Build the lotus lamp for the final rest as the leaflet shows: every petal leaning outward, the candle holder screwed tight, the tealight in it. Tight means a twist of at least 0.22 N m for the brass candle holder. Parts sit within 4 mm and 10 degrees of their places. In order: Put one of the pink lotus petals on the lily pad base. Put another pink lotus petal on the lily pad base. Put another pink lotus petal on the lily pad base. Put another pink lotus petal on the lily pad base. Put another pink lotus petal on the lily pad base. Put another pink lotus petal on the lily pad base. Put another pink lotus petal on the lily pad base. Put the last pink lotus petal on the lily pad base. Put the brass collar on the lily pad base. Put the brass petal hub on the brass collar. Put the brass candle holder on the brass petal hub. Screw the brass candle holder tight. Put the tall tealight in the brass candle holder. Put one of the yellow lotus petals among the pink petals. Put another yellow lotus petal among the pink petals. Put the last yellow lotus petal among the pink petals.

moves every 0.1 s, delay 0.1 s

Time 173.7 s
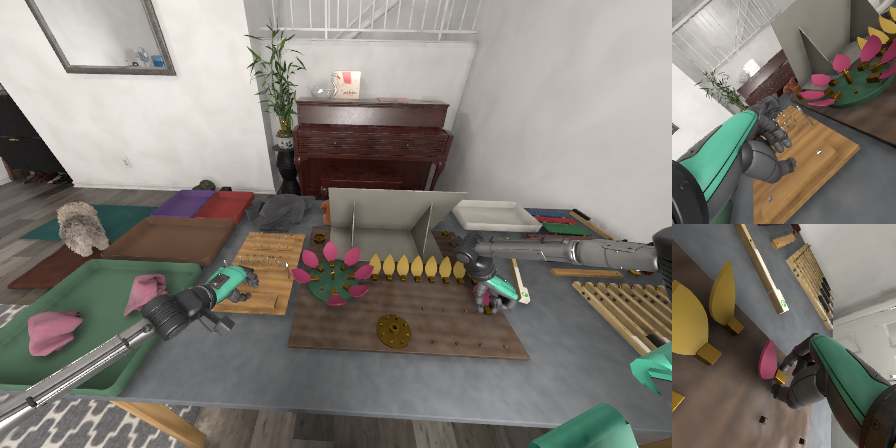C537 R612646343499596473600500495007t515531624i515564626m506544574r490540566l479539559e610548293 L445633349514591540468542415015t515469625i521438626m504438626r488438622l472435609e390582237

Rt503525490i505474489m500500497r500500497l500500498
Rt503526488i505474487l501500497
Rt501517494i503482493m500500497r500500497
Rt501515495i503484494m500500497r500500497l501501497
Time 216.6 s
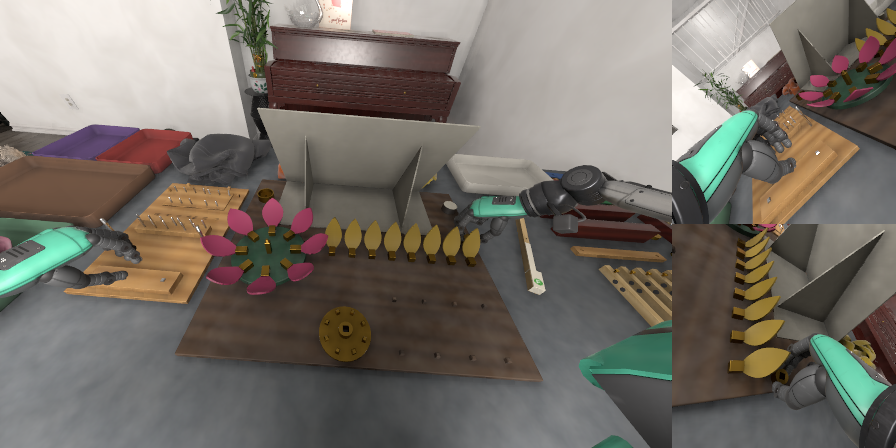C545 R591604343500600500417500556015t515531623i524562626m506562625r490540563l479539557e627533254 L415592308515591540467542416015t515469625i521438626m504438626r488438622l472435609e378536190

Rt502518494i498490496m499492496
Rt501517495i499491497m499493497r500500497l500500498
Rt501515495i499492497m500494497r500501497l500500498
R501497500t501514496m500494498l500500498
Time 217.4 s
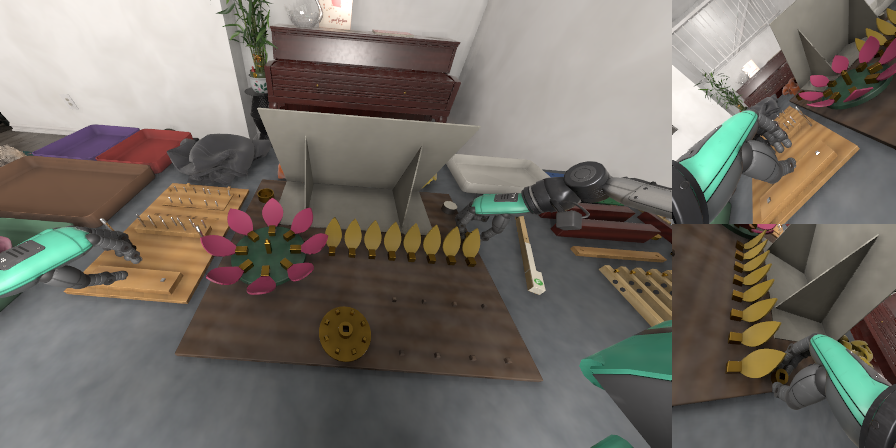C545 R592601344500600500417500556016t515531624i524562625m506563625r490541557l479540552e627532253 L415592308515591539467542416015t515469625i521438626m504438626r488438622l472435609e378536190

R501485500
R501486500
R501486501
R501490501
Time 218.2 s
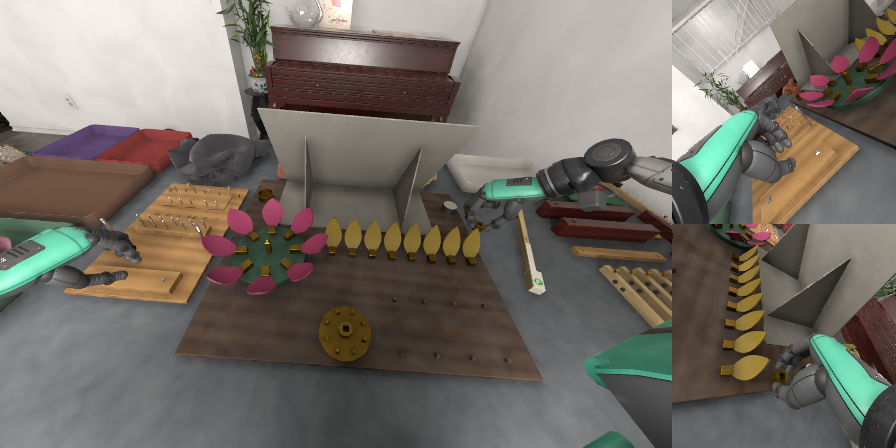C545 R593593344500600500417500556016t515531624i524562625m506563625r490542556l479541551e627531252 L415592308515591540467542416015t515469625i521438626m504438626r488438622l472435609e378536190

hold
R501494498
R501487497
R500481495
R498480491
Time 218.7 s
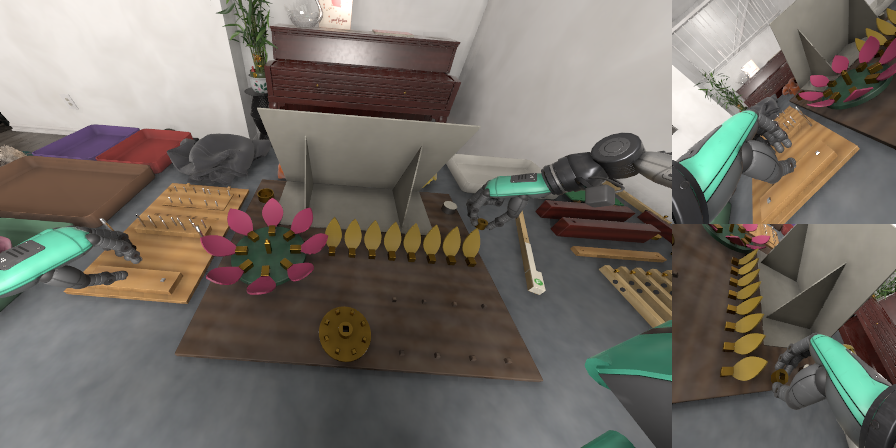C545 R593589343500600500417500556016t515531624i524562625m506563625r490542556l479541551e627531251 L415592308515591539467542416015t515469625i521438626m504438626r488438622l472435609e378536190

R492485485500498500500e502498487
R487493480500497500500
R485497478500497500500
R485499477499497500500
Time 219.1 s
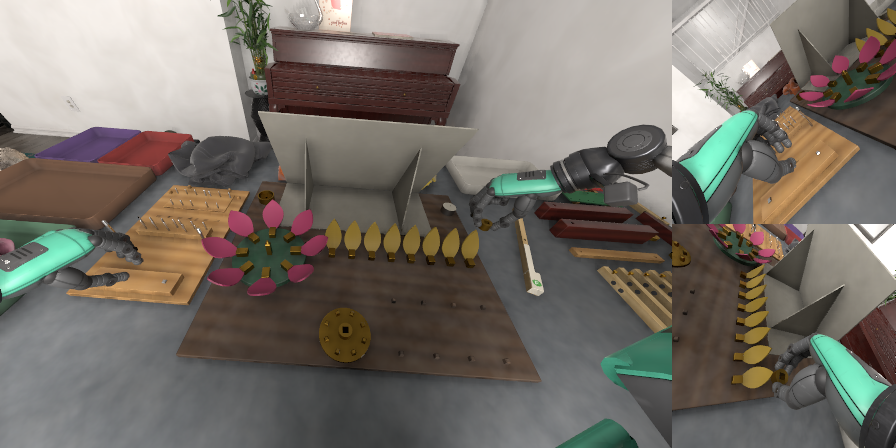C545 R589585337501600501416500554016t515531624i524562625m506563625r490542556l479541551e628530246 L415593308515591540467542416015t515469625i521438626m504438626r488438622l472435609e378537191

R484498477499496501500
R484499478500496501500t503514496r499501499
R483499480500497500500t503515496
R481498482499497500500t502514496
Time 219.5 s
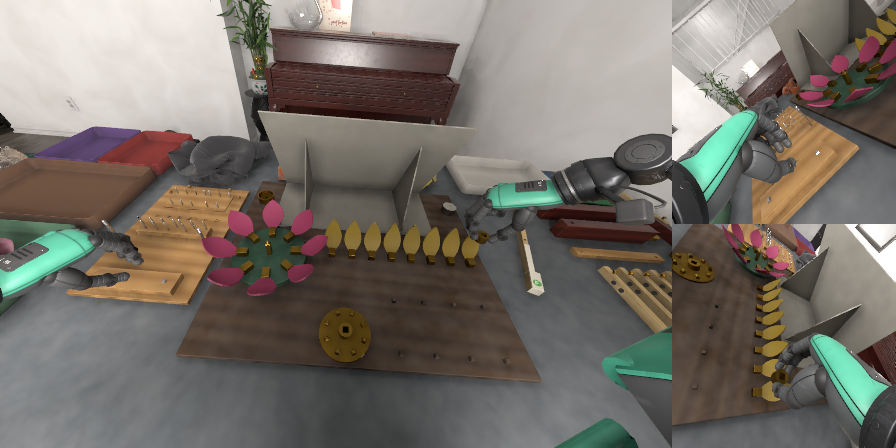C545 R582585327500600501413500550016t515531624i524562625m506562625r490543556l478541551e628528239 L415593308515591539467542416015t515469625i521438626m504438626r488438622l472435609e378537191

R477499487499497500500
R473500493500497500500i498492498
R471500497500497501500
R471500498500497501500t501513496
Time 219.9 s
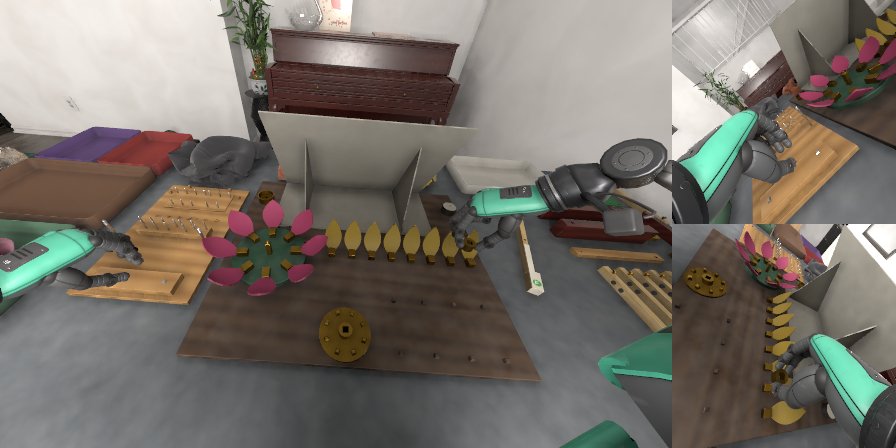C545 R571584323501600500411500546016t516531624i524562625m506562625r490543556l478541551e627527238 L415592308515591540467542416015t515469625i521438626m504438626r488438622l472435609e378537191

R471499498500497500500
R472499497500497500500i499492498m500495498
R472499496500497501500i499493498
R472500496500497501500
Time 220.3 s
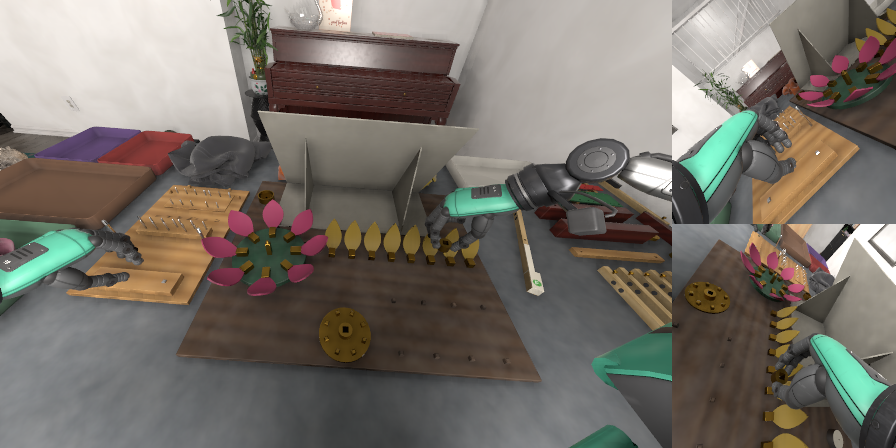C545 R559584322500600500409500541016t516531624i524562626m506563625r490543556l478541551e627528244 L415592308515591540467542416015t515469625i521438626m504438626r488438622l472435609e378537191

R471500496500497500500t501512497
R471500497500498500500
R472500497501498500500t501511497
R473500498501497500500
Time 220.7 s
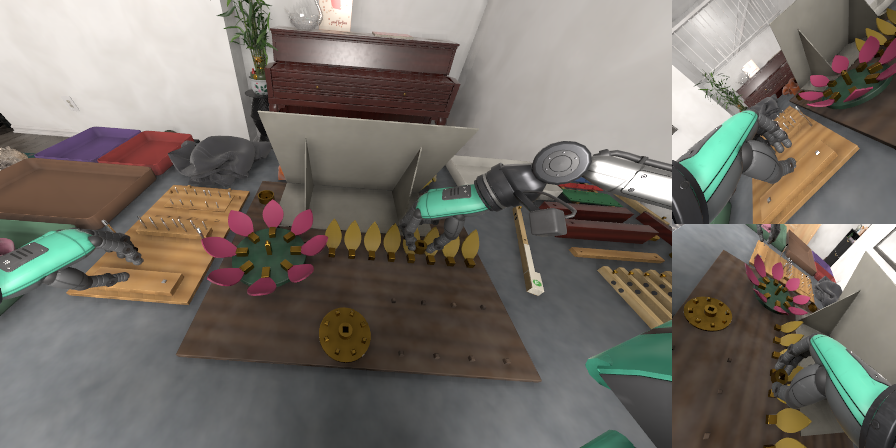C545 R545585320500600500407500538016t516531624i524562626m506563625r490543556l478541551e627531254 L415593308515591539467542416015t515469625i521438626m504438626r488438622l472435609e378537191

R472499498500497500500m500496498
R472499498500497500500
R472499498500497501500
R473500499500497501500
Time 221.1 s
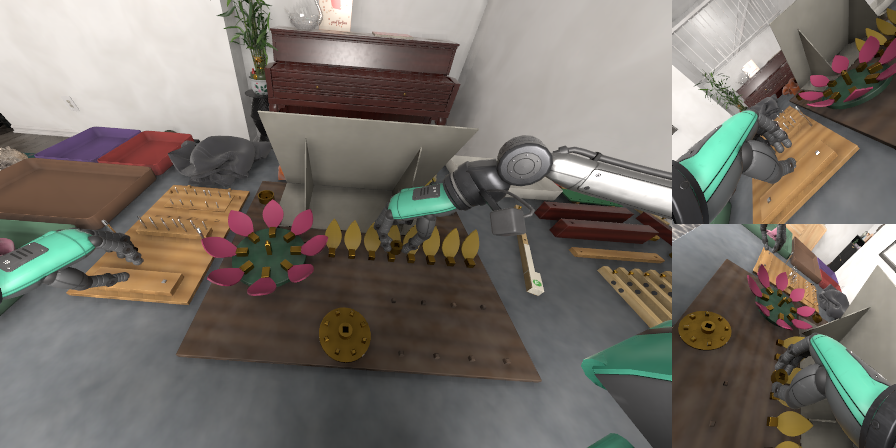C545 R532585319500600500406500533016t516531624i524562626m506563625r490543556l478541551e624536265 L415593308515591539467542416015t515469625i521438626m504438626r488438622l472435609e378537191

R473499500501497500500
R472499501501497500500
R471499502500497500500
R472499502500498500500
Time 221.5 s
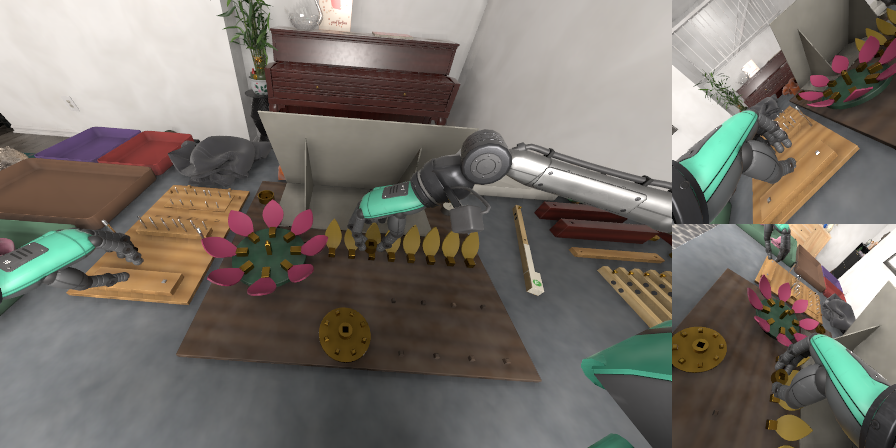C545 R522585320500600501404500529016t516531624i524562626m506563625r490543556l478541551e620541274 L415592308515591540467542416015t515469625i521438626m504438626r488438622l472435609e378537191

R472499502500498500500
R471499502500497500500
R470499504501497500500
R470499506501497500500
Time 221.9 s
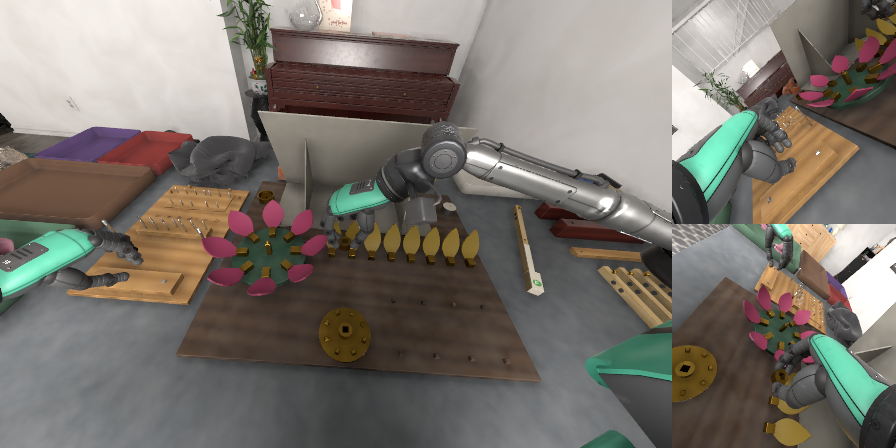C545 R509584321500600500403500525016t516531624i524562626m506563625r490543556l478541551e612548286 L415592308515591540467542416015t515469625i521438626m504438626r488438622l472435609e378537191

R472499506500497501500e477506523
R473500505500497501500e478504520
R473500504500498500500t500511497
R472498504501498500500t500512496m500495498
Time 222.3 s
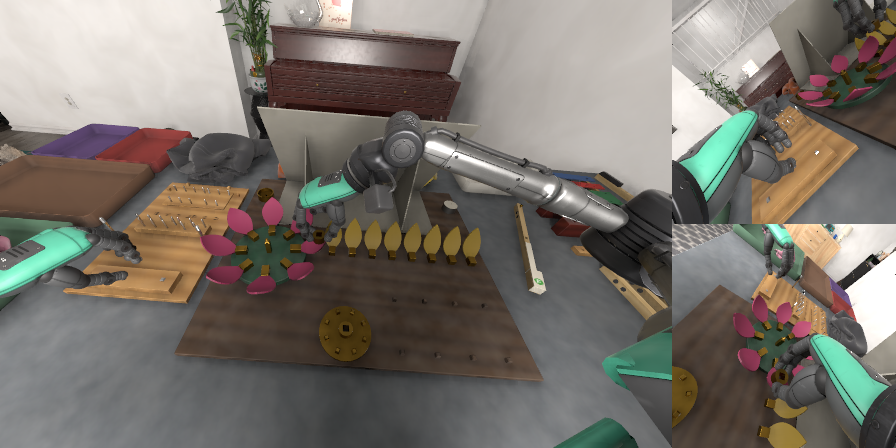C545 R495583323500600500402500521016t515531624i524562626m506563625r490543556l478541551e599551297 L415591308515591540467542416015t515469625i521438626m504438626r488438622l472435609e378536190

R472500504501497500500
R472499505500497501500t501512496
R472499505500497501500
R472499504501497500500t502514496i499492497m499494498
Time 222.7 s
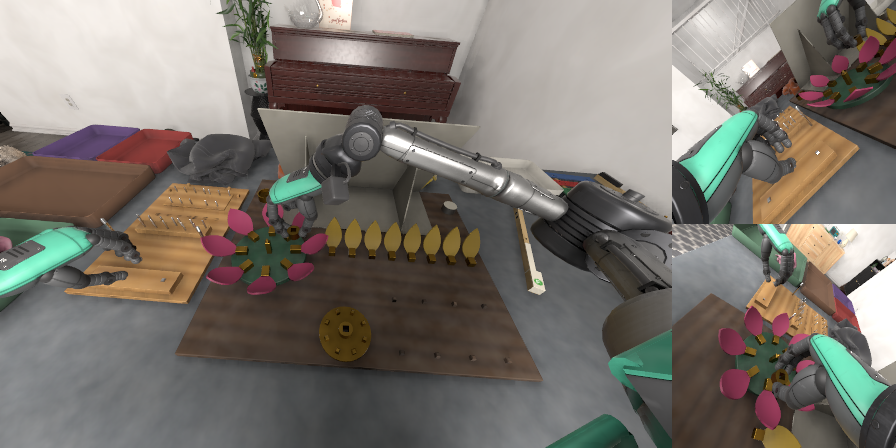C545 R485583326500600500402500517016t515531624i524562626m506563625r490543556l478541551e590553303 L415592308515591540467542416015t515469625i521438626m504438626r488438622l472435609e378536190

R473499503501498500500t502517495i499490497m499492497
R475501503500498500500t502515495i499491497m500493497
R481507503500498501500t501514496i498492498m500494498
R489513502t501515495i498492497
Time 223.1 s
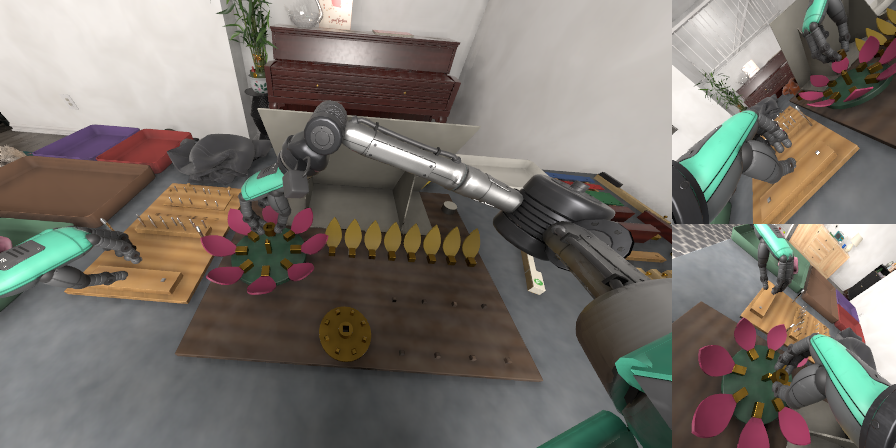C545 R473585327500600500401500513015t515531624i524561625m506563625r490543556l478541551e577554308 L415592308515591540467542416015t515469625i521438626m504438626r488438622l472435609e378536190

R496513501t501513496i498493498
R499510500
hold
R500501499
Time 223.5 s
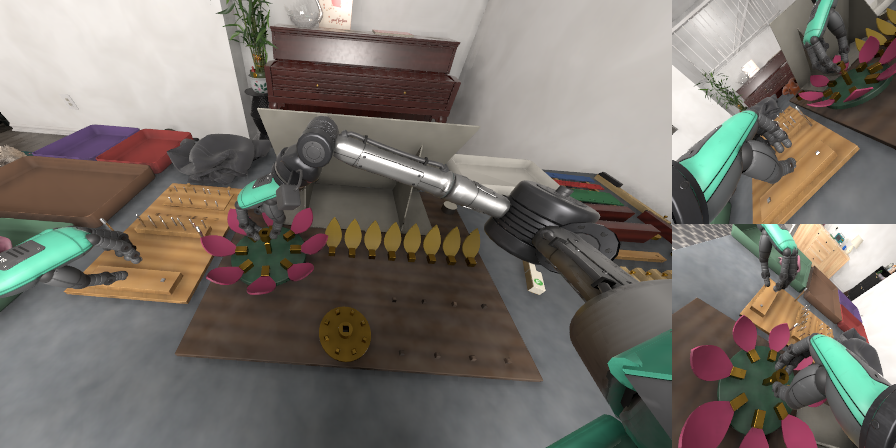C545 R471589328500600500401500513016t515531624i524562626m506563625r490543556l478541551e576556308 L415592308515591539467542416015t515469625i521438626m504438626r488438622l472435609e378536190

hold
hold
R500502501499498500500
R500504501499496501500
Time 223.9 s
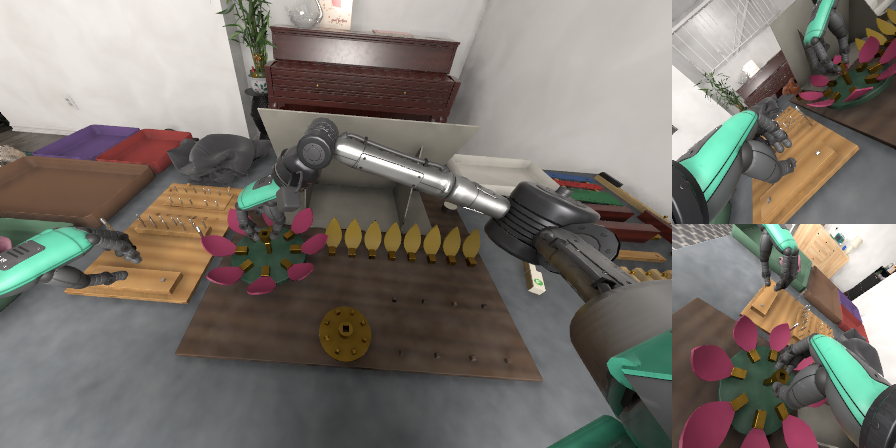C545 R471589328500600500401500513016t515531624i524562626m506563625r490543556l478541551e576556308 L415592308515591540467542416015t515469625i521438626m504438626r488438622l472435609e378536190

R501504500498496501500
R502503501498496501500
R501503500498496501500e501499499
R501503500499496501500t501512497m500494498
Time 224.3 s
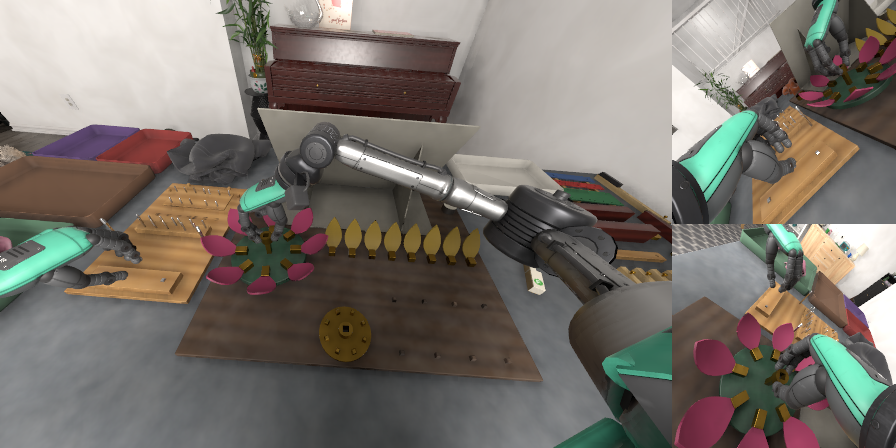C545 R471591328498600498400498506016t515531624i524562626m506563625r490543556l478541551e576558307 L415592308515591539467542416015t515469625i521438626m504438626r488438622l472435609e378536190

R501502500499497501500
R500501500
R500499500500500500500
R500499500t501511497m500495498
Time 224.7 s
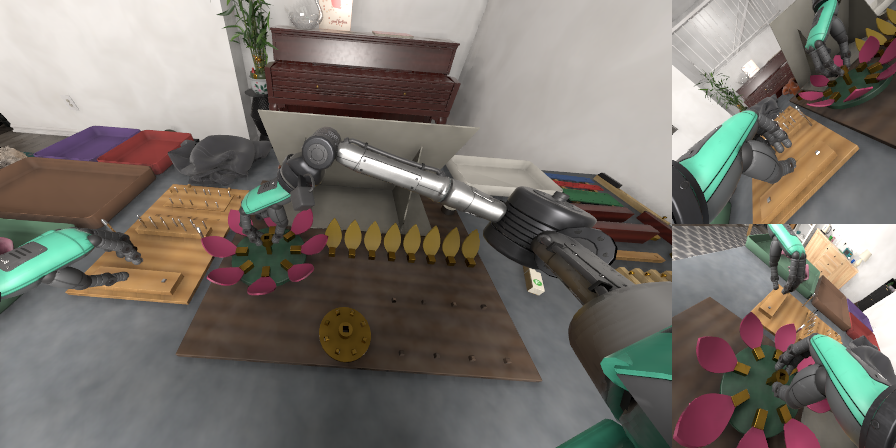C545 R471592328497600496400497503016t515531624i524562626m506563625r490543556l478541551e576558307 L415592308515591539467542416015t515469625i521438626m504438626r488438622l472435609e378537191

Rt501510497i499494498
R500501499
R500502499500501500500
R500502500
R500502500500501500500
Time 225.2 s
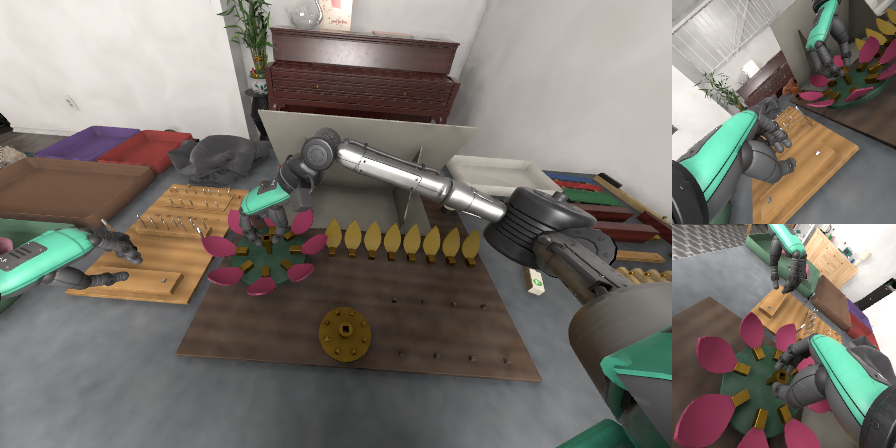C545 R471593328497600497400498504016t515531624i524562625m506563625r490543556l478541551e576558307 L415592308515591540467542416015t515469625i521438626m504438626r488438622l472435609e378537191

R500502500500501500500
R501501501500501500500
R501501501500501500500
R500501500
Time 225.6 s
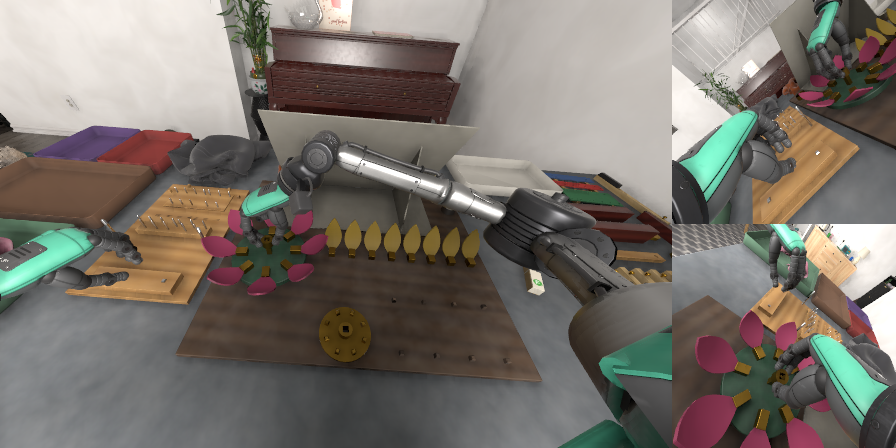C545 R471594328497600496400498505016t515531624i524562625m506563625r490543556l478541551e576559307 L415592308515591540467542416015t515469625i521438626m504438626r488438622l472435609e378537191

R500501500500501500500t500511497i498493498
hold
hold
R500502500
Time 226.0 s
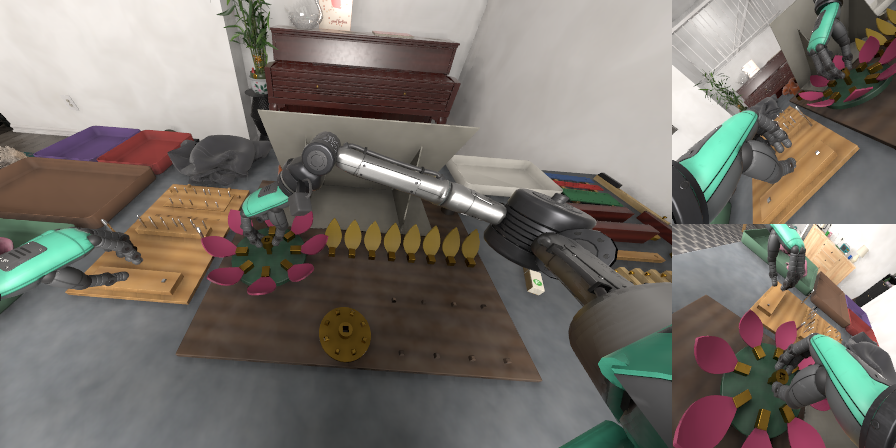C545 R471594328497600496400498506016t515531624i524562625m506563625r490543556l478541551e576559307 L415592308515591540467542416015t515469625i521438626m504438626r488438622l472435609e378537191

R500504500
R500506500
R500506500
R499507500
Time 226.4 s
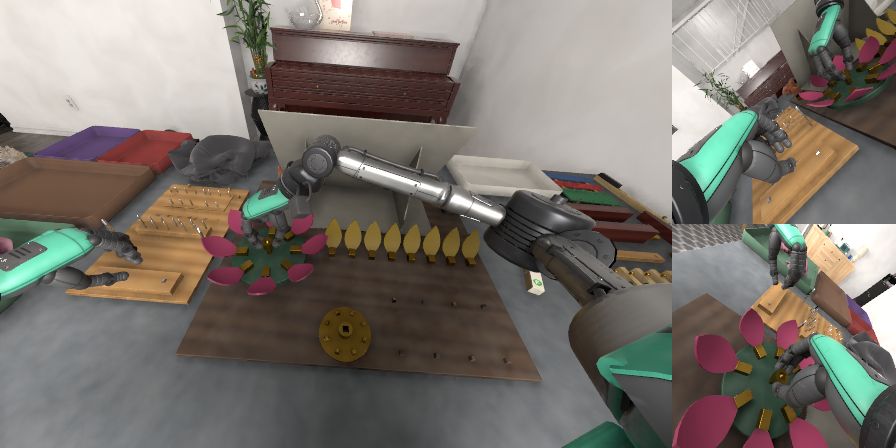C545 R471596328497600496400498506016t515531624i524562625m506563625r490543556l478541551e577560307 L415592308515591540467542416015t515469625i521438626m504438626r488438622l472435609e378537191

R499507501
R500506501
R500506501t500513497
R500506501t500515495i499491497m501494497
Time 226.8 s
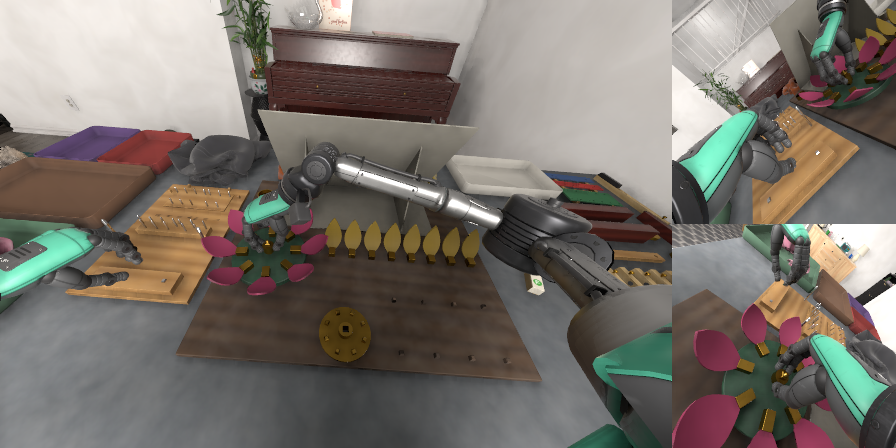C545 R471599328497600496400498506016t515531624i524562625m506562625r490543556l478541551e576561307 L415592308515591540467542416015t515469625i521438626m504438626r488438622l472435609e378537191

R500505501t500517495m500493497
R501504500m500493497
R501503500t500516495i498491497
R500502500
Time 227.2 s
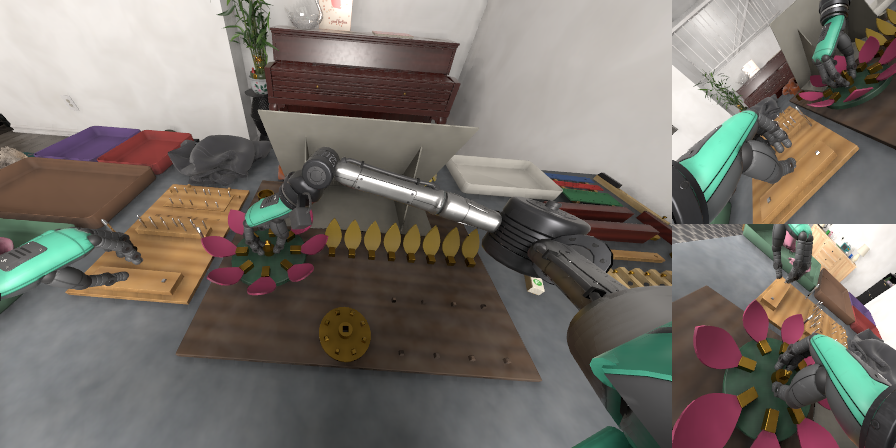C545 R471601328497600496400497506015t515531624i524561625m506562624r490543556l478541551e577562306 L415592308515591540467542416015t515469625i521438626m504438626r488438622l472435609e378537191

R500502500t500513496i498492498m500494498
Rt500515495i498491497
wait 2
Rt500507498i499496499m500497499
Rt501500500i500501500m500500501
Rt500499500i500501500m500501500
Rt500499500i500502500m500502500
Rt500498500i500502500m500502499
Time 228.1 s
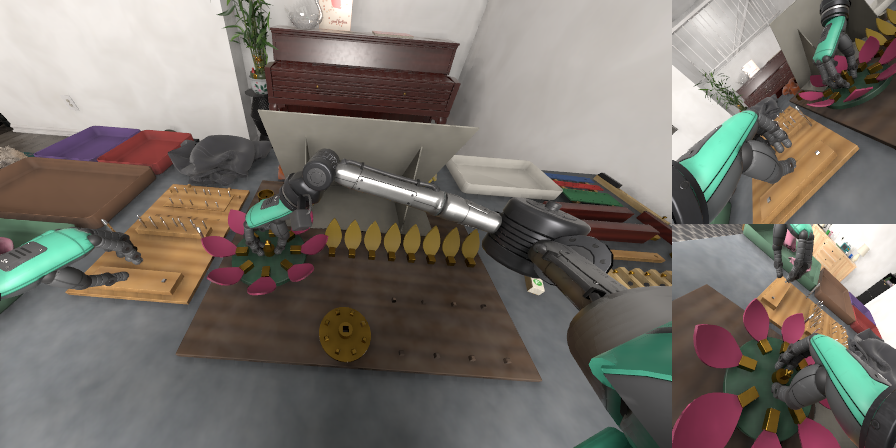C545 R471601328497600496400497506019t516529624i524563626m506564625r490543556l478541551e577562306 L415592308515591540467542416015t515469625i521438626m504438626r488438622l472435609e378537191

Rt500497500i500502500m500503500
Rt499492500i500507500m500506500r500499504l500500502
Rt499491501l500499503
Rt499491501r501497504l501498506
Rr500499505
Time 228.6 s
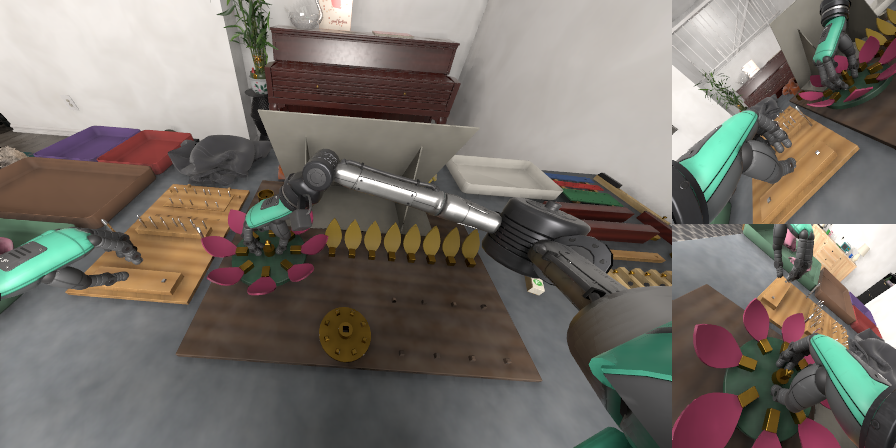C545 R471601328497600496400498506029t515525624i524570626m506570625r490542559l478541553e577562306 L415592308515591540467542416015t515469625i521438626m504438626r488438622l472435609e378537191

Rt500494500r500499505l500500503
Rr500500504l500500502
Rl500500502
hold
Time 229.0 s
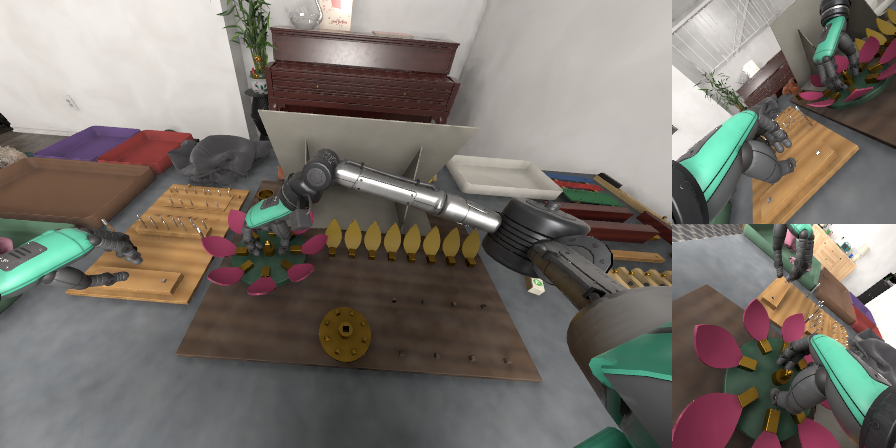C545 R471601328497600496400498506035t515521624i524571626m506571625r490540564l479540558e577562306 L415592308515591540467542416015t515469625i521438626m504438626r488438622l472435609e378537191

Rt500498501r500500501
R501496500
R501489500t500499501
R501478500t500502500
R501468501t500504500
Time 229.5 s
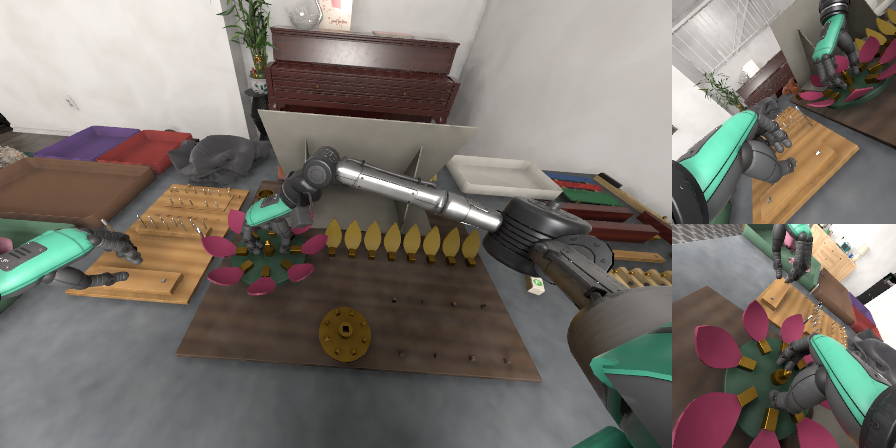C545 R472598328497600496400498506037t515519625i524571626m506571625r490540566l479540559e577560307 L415592308515591539467542416015t515469625i521438626m504438626r488438622l472435609e378537191

R505465500501501500500
R511471497501502499500
R520479495502503498500e518486498
R529485492502504498500
